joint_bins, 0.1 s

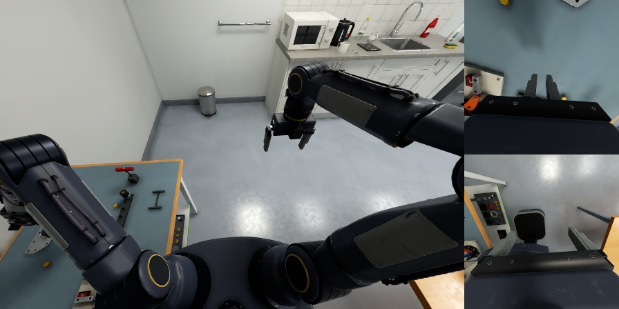R joints -4 7 13 97 -21 83 20, 394 -206 370, 0 0 -100, 0 -100 0, 110. L joints 25 43 -53 91 36 45 18, 283 603 75, 0 1 -100, 97 25 0, 18. Torso joints 587. Base. Camera 48 -5 775, 62 -5 -78, -8 -100 0

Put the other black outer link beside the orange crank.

128 128 128 128 128 128 128 255 132 126 127 131 130 127 129 70 128 128 128 128
